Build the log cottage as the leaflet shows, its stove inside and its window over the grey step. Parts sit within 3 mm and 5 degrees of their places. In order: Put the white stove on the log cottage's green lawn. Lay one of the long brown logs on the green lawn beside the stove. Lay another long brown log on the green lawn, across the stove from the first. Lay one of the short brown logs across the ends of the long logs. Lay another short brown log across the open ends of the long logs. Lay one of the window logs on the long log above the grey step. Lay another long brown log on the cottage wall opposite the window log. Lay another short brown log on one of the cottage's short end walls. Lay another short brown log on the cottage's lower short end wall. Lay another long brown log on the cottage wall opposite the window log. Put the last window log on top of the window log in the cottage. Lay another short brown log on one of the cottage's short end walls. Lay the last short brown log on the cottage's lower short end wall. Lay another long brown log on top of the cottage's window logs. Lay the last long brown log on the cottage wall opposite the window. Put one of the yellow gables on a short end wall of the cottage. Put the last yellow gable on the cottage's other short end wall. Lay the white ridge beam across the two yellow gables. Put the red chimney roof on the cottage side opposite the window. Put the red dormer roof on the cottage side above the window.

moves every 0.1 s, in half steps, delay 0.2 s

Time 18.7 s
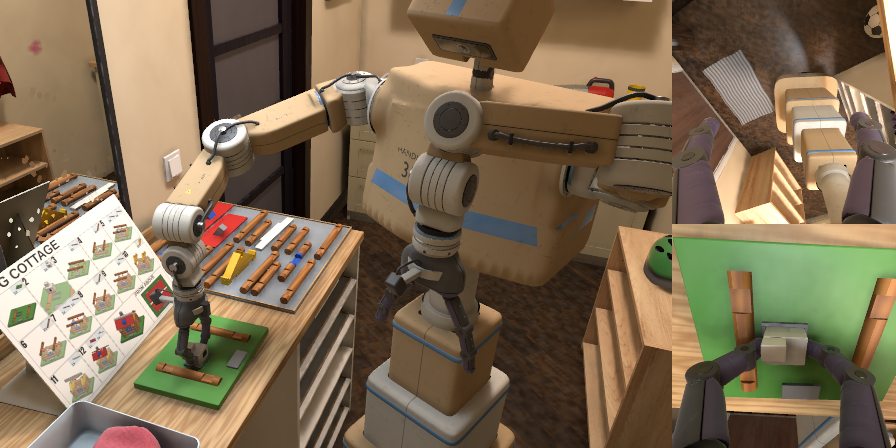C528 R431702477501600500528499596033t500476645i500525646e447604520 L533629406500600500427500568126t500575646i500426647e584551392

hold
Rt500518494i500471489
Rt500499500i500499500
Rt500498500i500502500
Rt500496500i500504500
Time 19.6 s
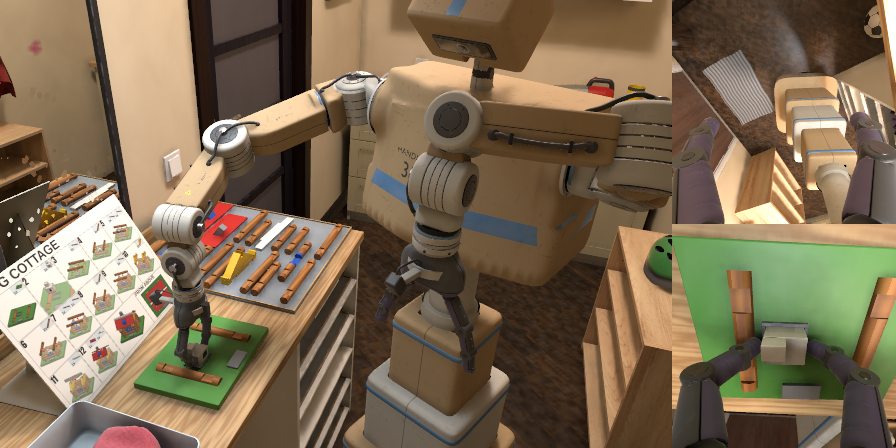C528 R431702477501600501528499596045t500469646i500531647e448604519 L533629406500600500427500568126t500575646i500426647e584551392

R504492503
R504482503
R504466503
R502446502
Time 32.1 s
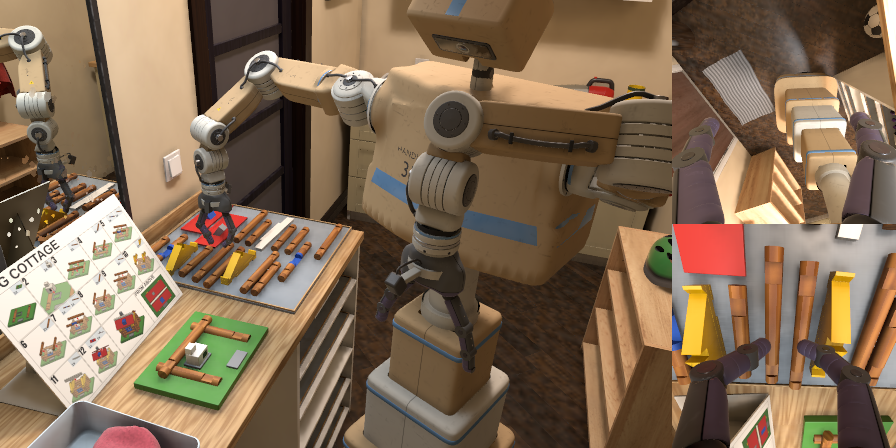C528 R423693578500600499595500469026t500479646i500521647e459585596 L533629406500600500427500568126t500575646i500426647e584552392

R503528515
hold
hold
R502496498
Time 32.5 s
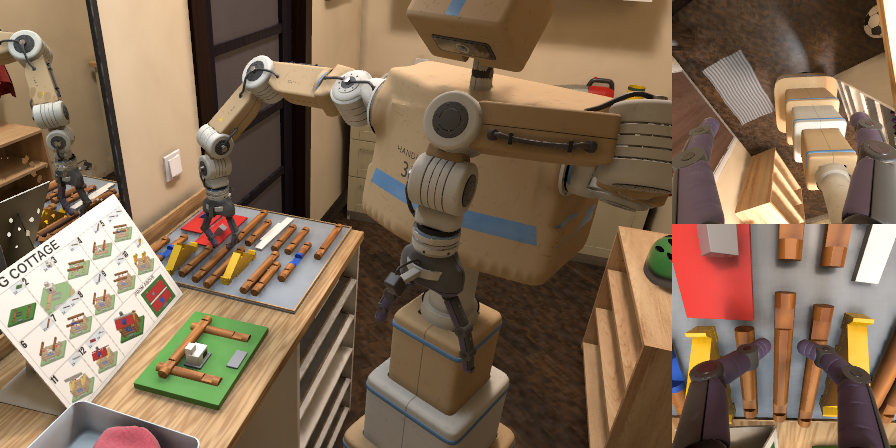C528 R423701586501600500595499468026t500479646i500521647e458587594 L533629406500600500427500568126t500575646i500426647e584552392

hold
R502502498
R502512500
R502518500
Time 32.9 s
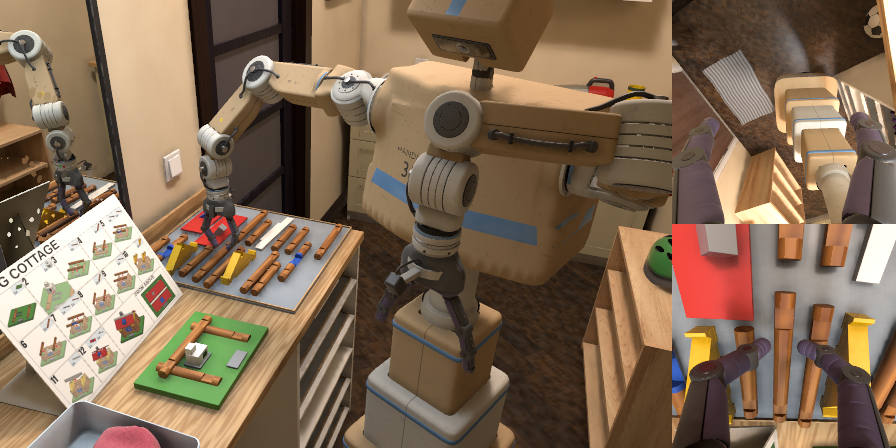C528 R423701586500600500595500468026t500479646i500521647e458587594 L533629406500600500427500568126t500575646i500426647e584552392

R502520500
R502516500
R502510498
R504504499
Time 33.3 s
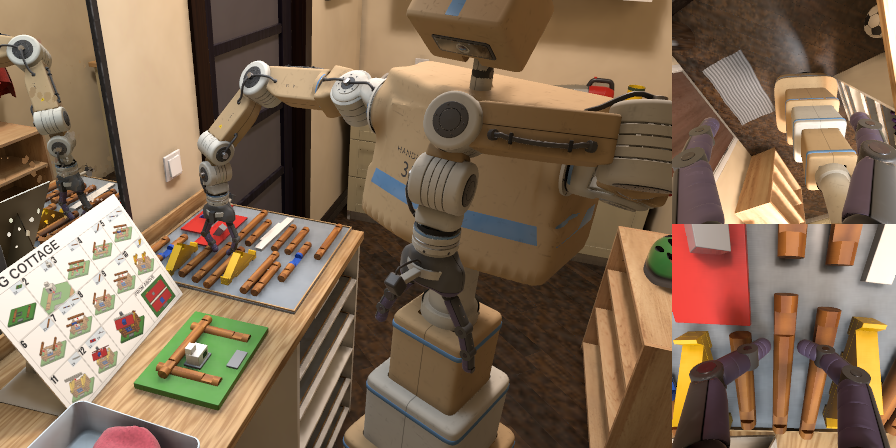C528 R423706586500600500595500468026t500479646i500521647e457590592 L533629406500600500427500568126t500575646i500426647e584552392

hold
Ri500501500
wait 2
R502498500t500504500i500495500
hold
Rt500504500
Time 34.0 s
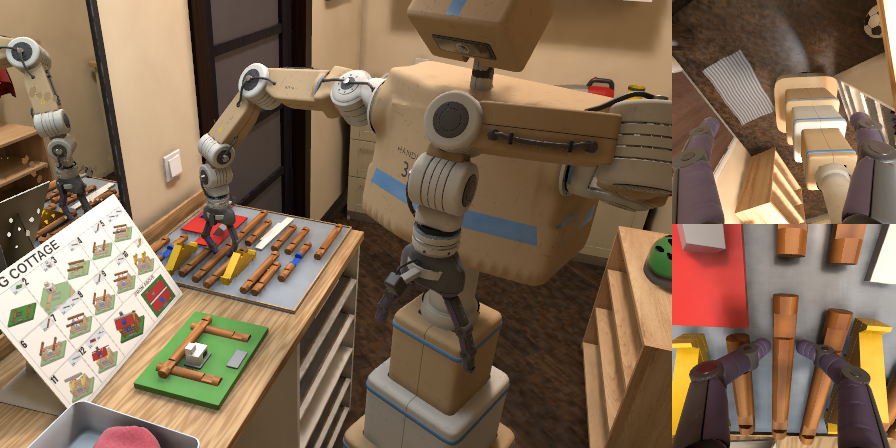C528 R423707586500600500595500468025t500479646i500520647e456591592 L533629406500600500427500568126t500575646i500426647e584552392

Rt500499500i500498499
Rt500505498i500491496
Rt500510496i500483493
Rt500514494i500480491
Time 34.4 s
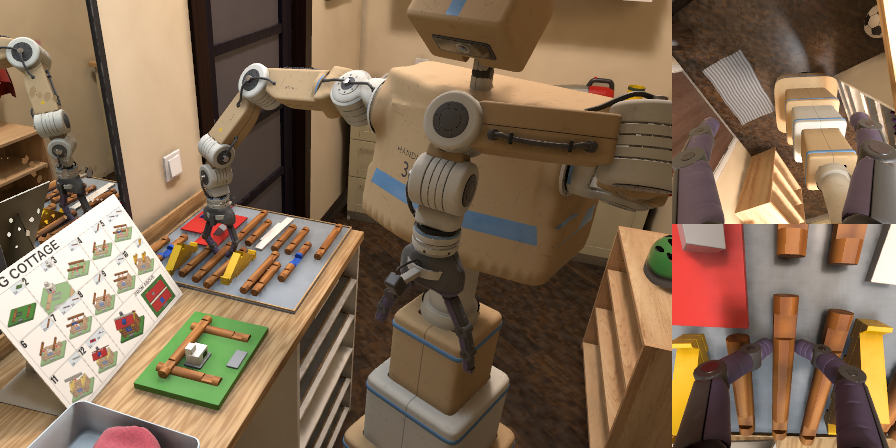C528 R423707586500600500595500468020t500481646i500517647e456591592 L533629406500600500427500568126t500575646i500426647e584552392

hold
Ri500482493
Rt500513495
hold
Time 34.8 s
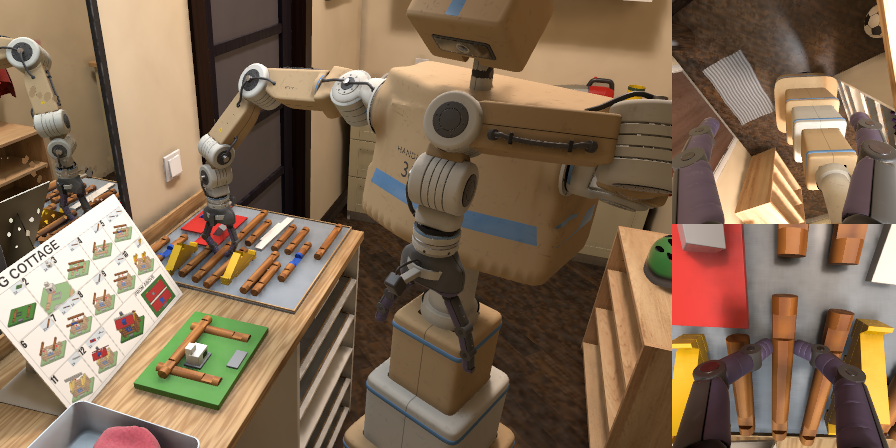C528 R423707586500600500595500468016t500482645i500515646e456591592 L533629406500600500427500568126t500575646i500426647e584552392

Ri500481492
hold
hold
hold
R502496498
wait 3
R502490500
R502480500
R502468500
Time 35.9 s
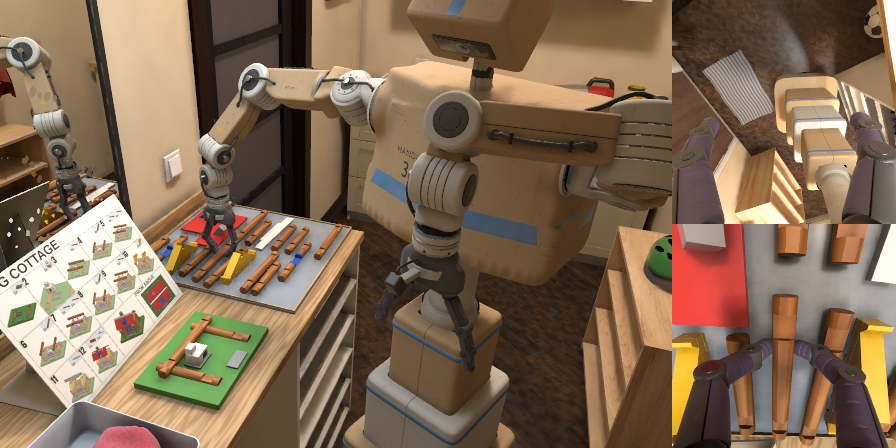C528 R423707586500600500595500468016t500483645i500515646e456591592 L533629406500600500427500568126t500575646i500426647e584552392

R504462501
R504472499
hold
hold
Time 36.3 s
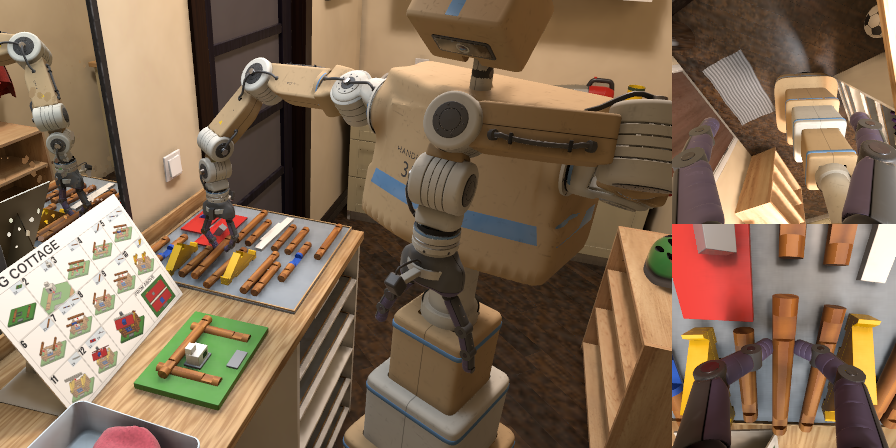C528 R423702586500600500595500468016t500483645i500515646e458588594 L533629406500600500427500568126t500575646i500426647e584552392

hold
R502476498
R506454491
R513436464
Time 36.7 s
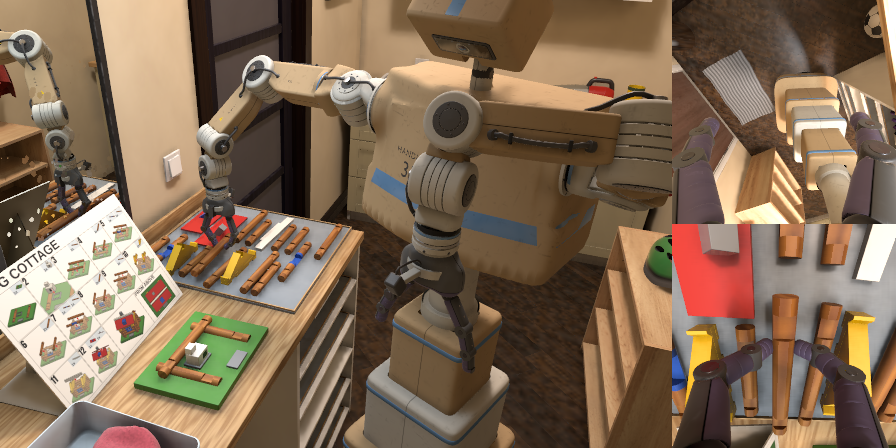C528 R423701586500600500595500468016t500483645i500515646e458587594 L533629406500600500427500568126t500575646i500426647e584552392

R519430432498500502500e517484518
R525448411498498502500e502500502
R530472396e483514484
R530488384498498500500
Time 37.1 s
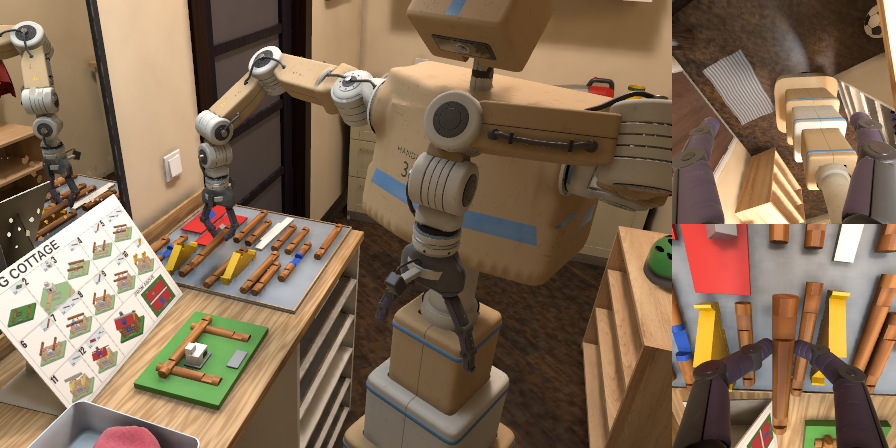C528 R425689578499600499595501468016t500483645i500515646e462582599 L533629406500600500427500568126t500575646i500426647e584552392

R530498386
R532502386498498500500
R532502386
R532502388
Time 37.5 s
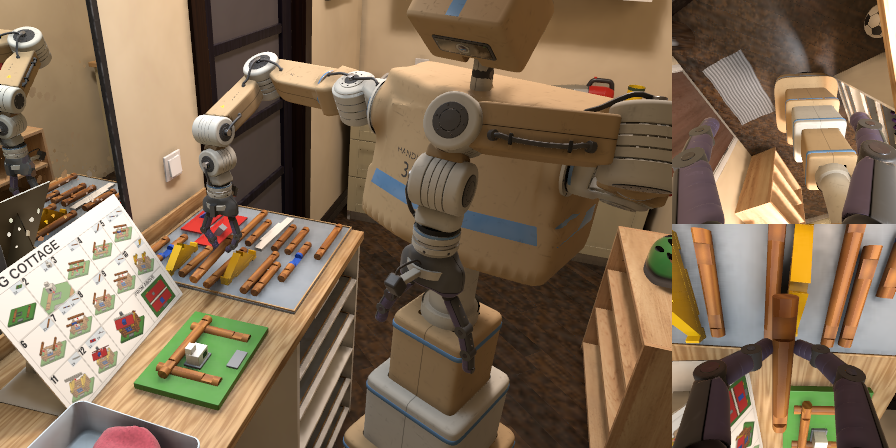C528 R431686554498600499595501469016t500483645i500515646e457586593 L533629406500600500427500568126t500575646i500426647e584552392

R532502386498498502500
R534502386e460526409
R532502386498498502500
R530506386
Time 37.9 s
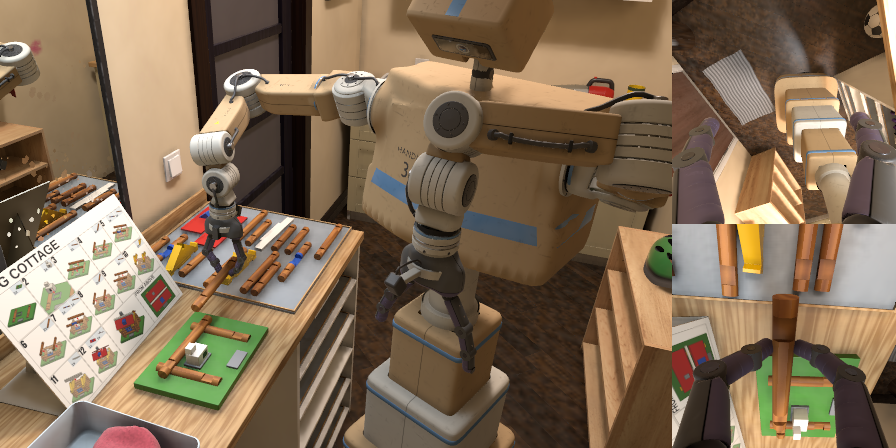C528 R438687529498600498596501470016t500483645i500515646e447593578 L533629406500600500427500568126t500575646i500426647e584552392

R532512388498498502500
R530528398
R527544412
R518546446
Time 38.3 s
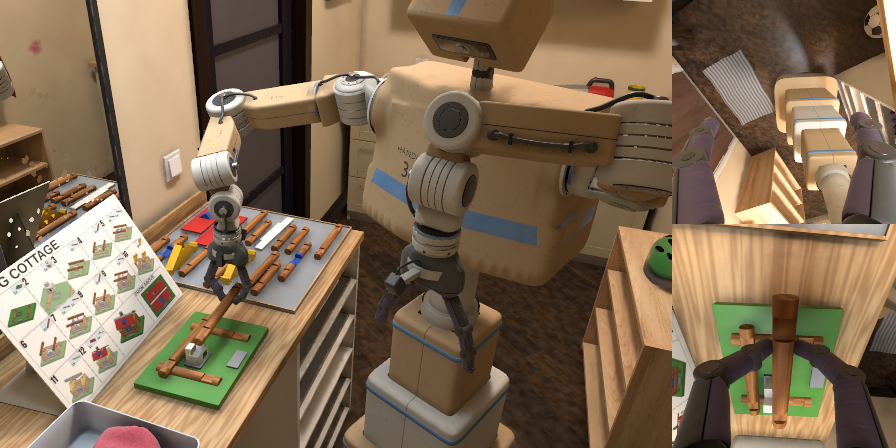C528 R444689504497600497596502472016t500483645i500515646e442599555 L533629405500600500427500568126t500575646i500426647e584552392

R511538476
R503520494
hold
hold
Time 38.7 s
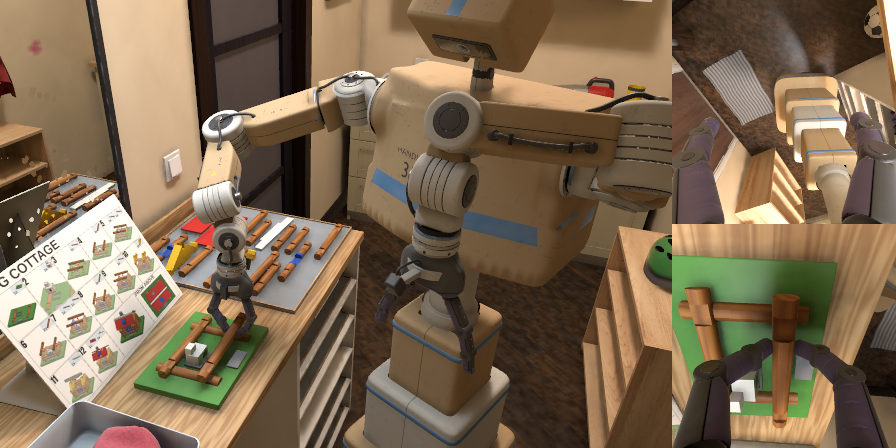C528 R448699491497600497596502472016t500483645i500515646e443606541 L533629405500600500427500568126t500575646i500426647e584551392

R502496500500500502500
hold
hold
R503502505491500502500
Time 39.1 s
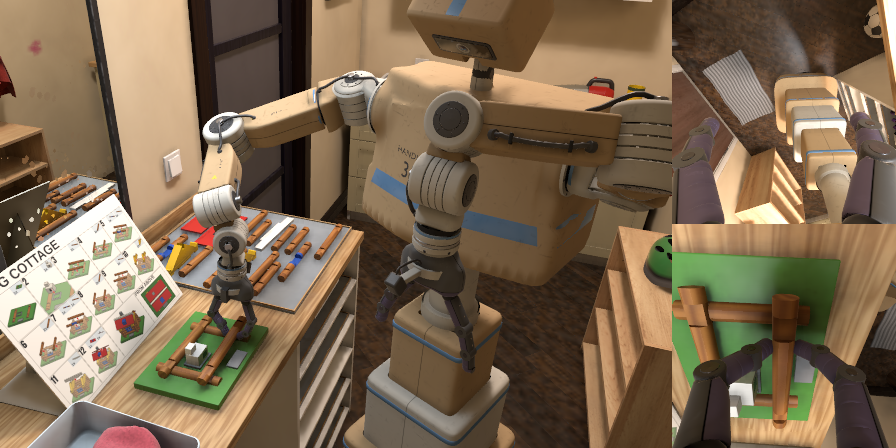C528 R448700491497600496596502472016t500483645i500515646e443607541 L533629406500600500427500568126t500575646i500426647e584551392

R503508507485498503500
R503510505
R502512502
R502512500
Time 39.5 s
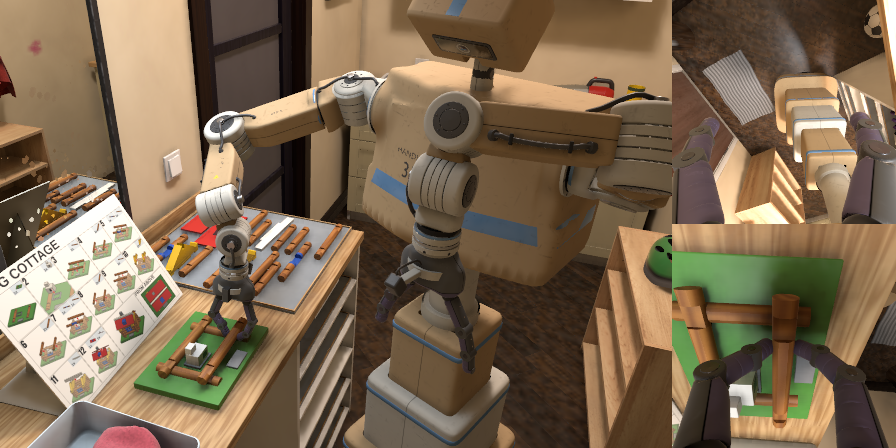C528 R448701491495599491596502472016t500483645i500515646e444607545 L533629405500600500427500568126t500575646i500426647e584552392

R502510498
R504504501
hold
hold
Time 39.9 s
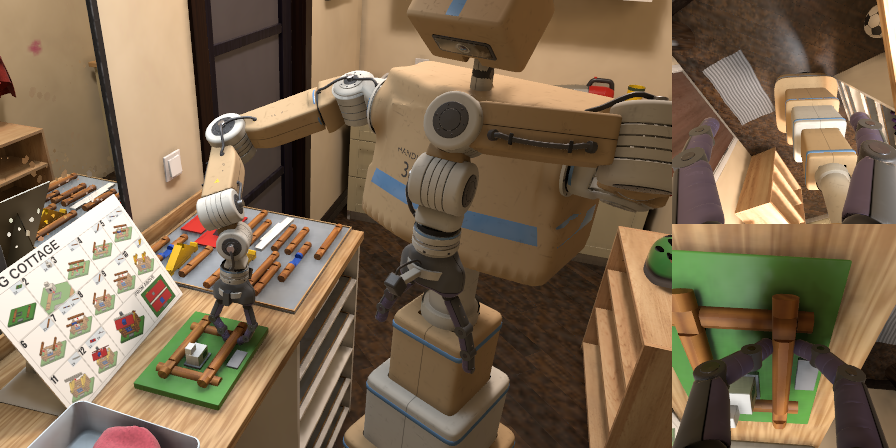C528 R448705491495599490596502473016t500483645i500515646e444609545 L533629405500600500427500568126t500575646i500426647e584552392

R502498500t500510497i500486495
Rt500503499i500495498
Rt500499500i500501500
Rt500498500i500503500
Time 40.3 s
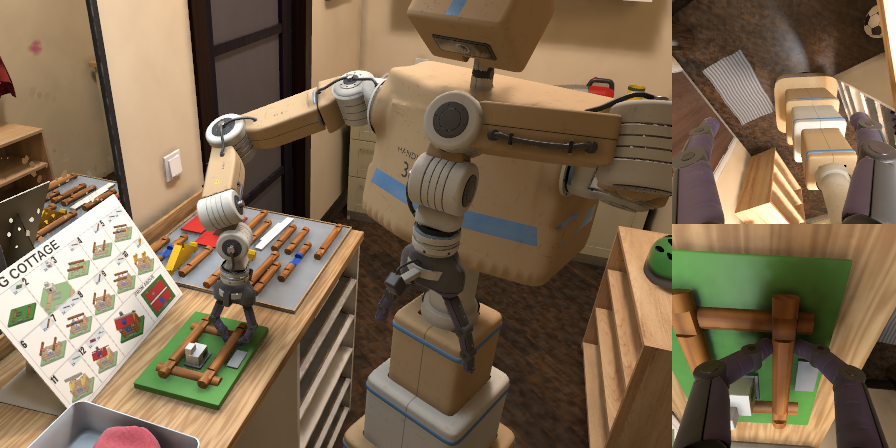C528 R448705491495599490596502473016t500483645i500515646e444609546 L533629406500600500427500568126t500575646i500426647e584551392

Ri500502500
hold
hold
R502492500
R502484500i500501501
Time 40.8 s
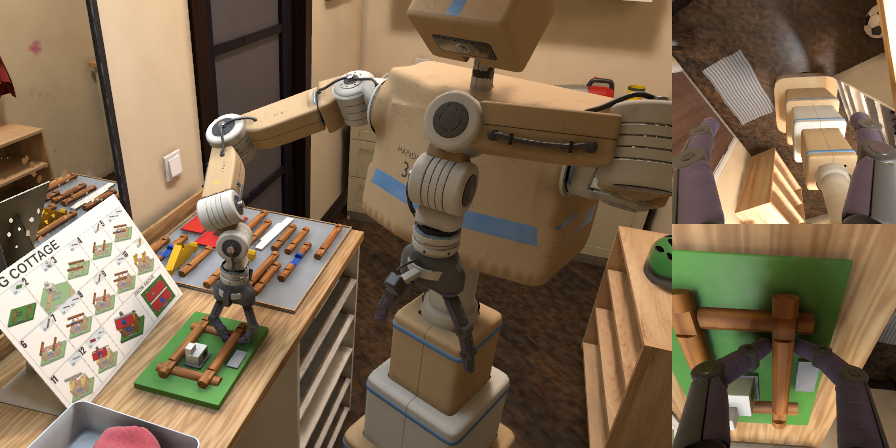C528 R448705491495599490596502473021t500480645i500517646e444609546 L533629406500600500427500568126t500575646i500426647e584552392

R502472500i500501500
R501462506t500501500i500501500
R494446529t500499500i500502500
R483434556502502498500
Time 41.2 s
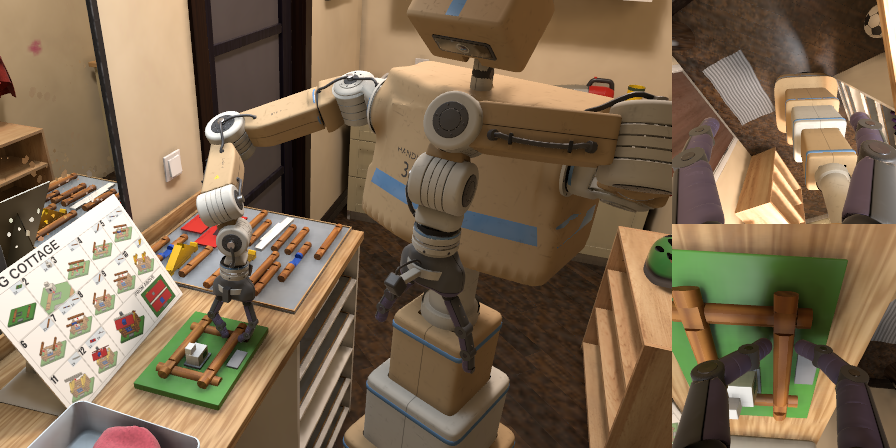C528 R448701492495599490596502473022t500480645i500518646e444608546 L533629406500600500427500568126t500575646i500426647e584552392

R471446586e498452577
R463466609502502498500i500501500
R463482617502500498500
R465492618505500497500
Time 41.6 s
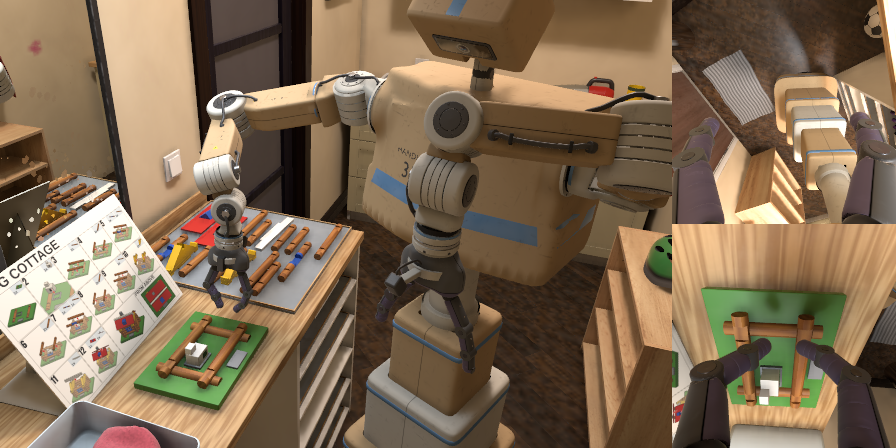C528 R442690506495599490596502472024t500479645i500520646e442599558 L533629406500600500427500568126t500575646i500426647e584552392

R469496620t500499501
R479498622502502498500
R494500627504502499500
R511500624
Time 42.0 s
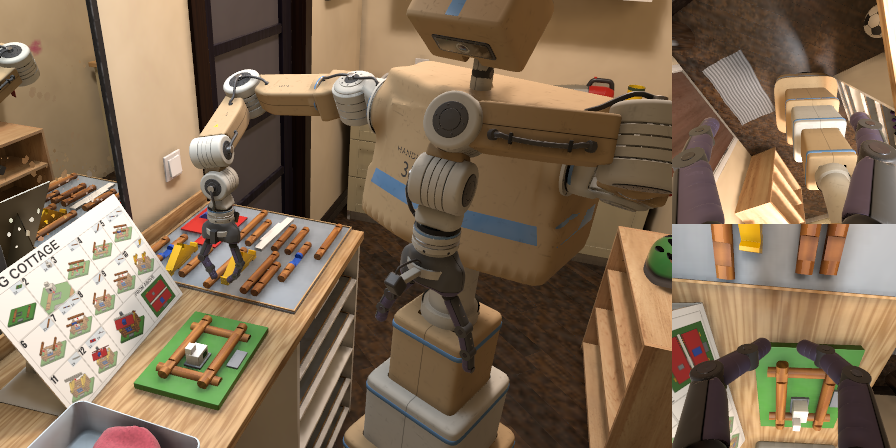C528 R435689532497600493596501471025t500479646i500520646e448592580 L533629406500600500427500568126t500575646i500426647e584552392

R528498619502502498500
R543498618502502498500
R558498611e561460554
R571498609504500499500e564462549
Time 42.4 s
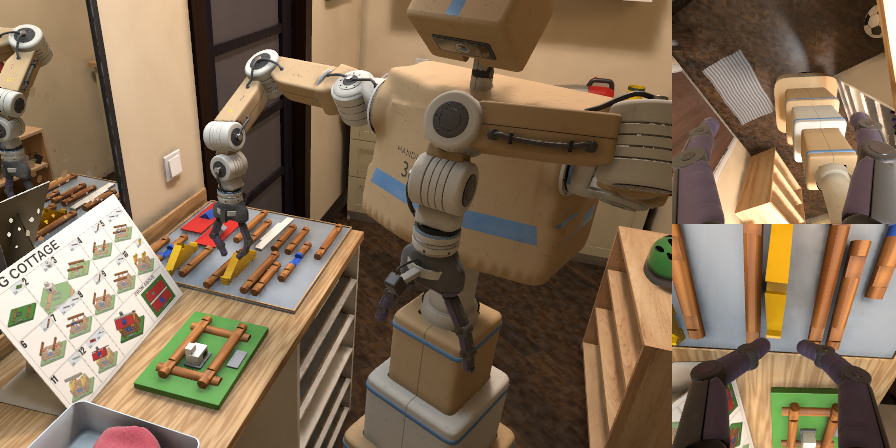C528 R437689559498600495595500470026t500478646i500520646e459584596 L533629406500600500427500568126t500575646i500426647e584552392

R577500600504502499500e558462538
R583502597e559462532
R584506593502502498500e556468527
R586512594
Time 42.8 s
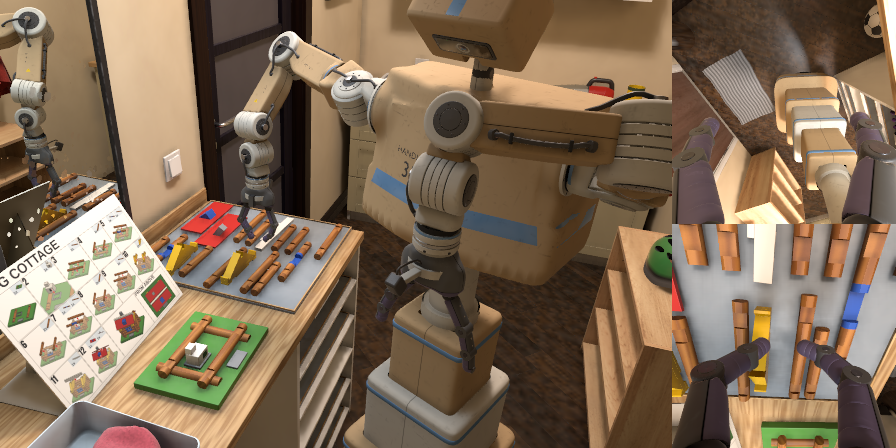C528 R452690582499600498595500469026t500478646i500520646e473575607 L533629406500600500427500568126t500575646i500426647e584552392

R579524586502500498500
R572538579e522516512
R551542554502502500500e507528507
R527536528e495530503
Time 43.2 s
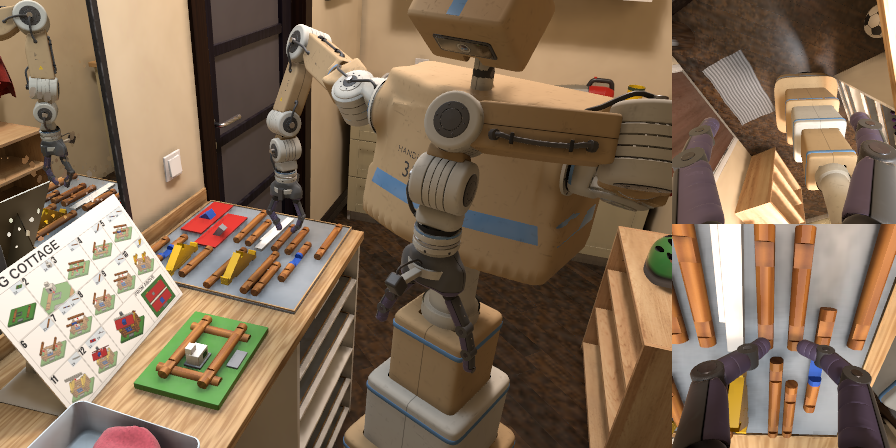C528 R470695602500600499595500469026t500478646i500520646e483570611 L533629406500600500427500568126t500575646i500426647e584552392

R512518510
hold
hold
R502498498
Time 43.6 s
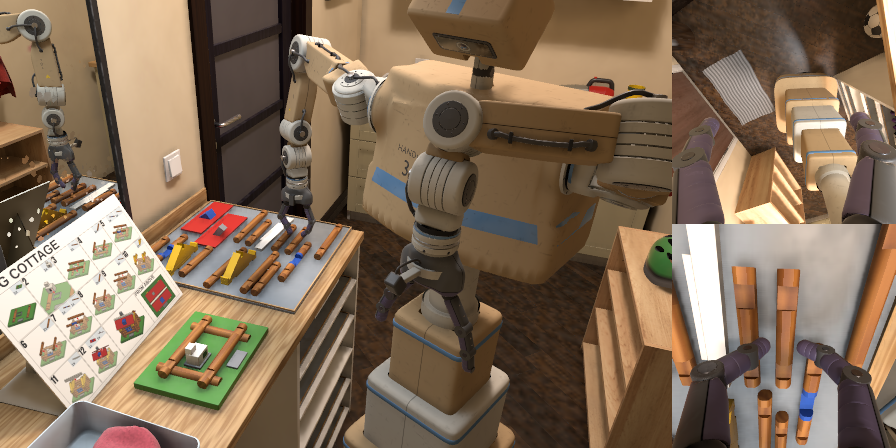C528 R475701608500600500595500468026t500478646i500520646e484575613 L533629406500600500427500568126t500575646i500426647e584551392

hold
R500498502e485500493
R497504504502498500500e452502476
R504516499e420514458
R507522493498500500500e434526463
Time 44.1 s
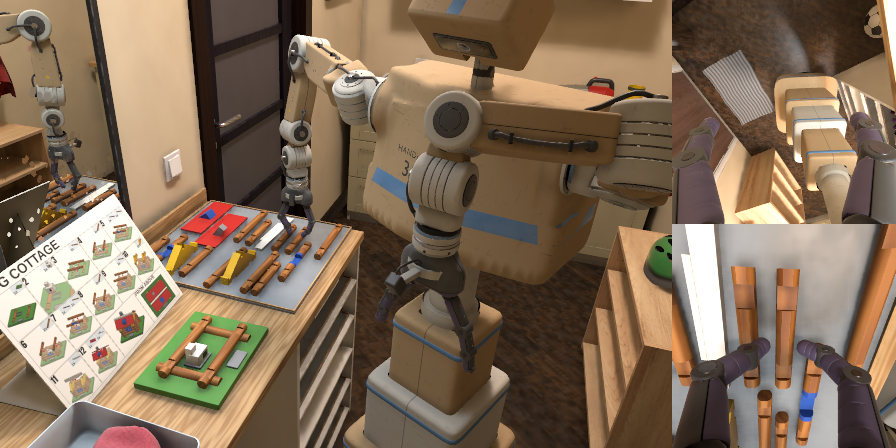C528 R474701608500600500595500468026t500478646i500520646e483575612 L533629406500600500427500568126t500575646i500426647e584552392

R507522497e456528473
R504514501e475522483
R504506501e484514489
R502502498
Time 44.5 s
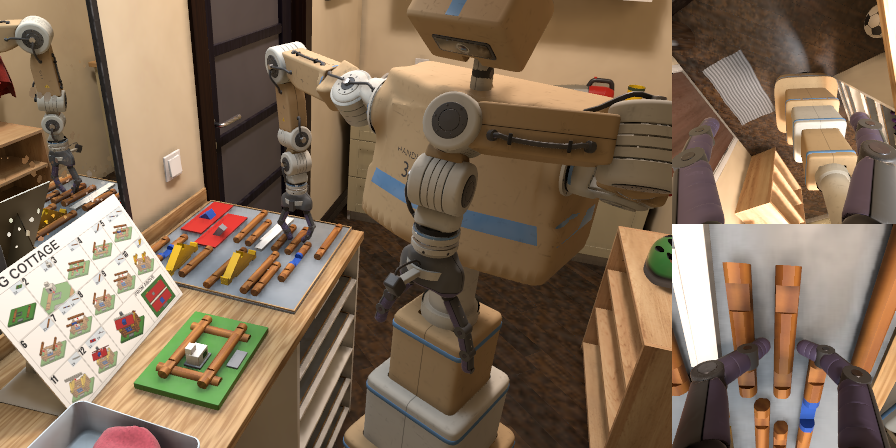C528 R475706607500600499595499468026t500478646i500520646e469580605 L533629406500600500427500568126t500575646i500426647e584552392

hold
hold
hold
hold
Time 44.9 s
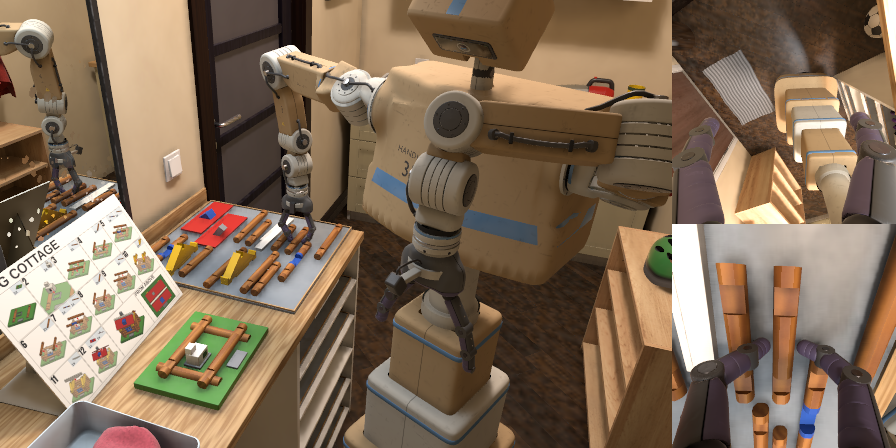C528 R475707607500600500595500468026t500478646i500520646e467581603 L533629406500600500427500568126t500575646i500426647e584552392

R502500500t500500499
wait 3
Rt500504501i500496501
hold
hold
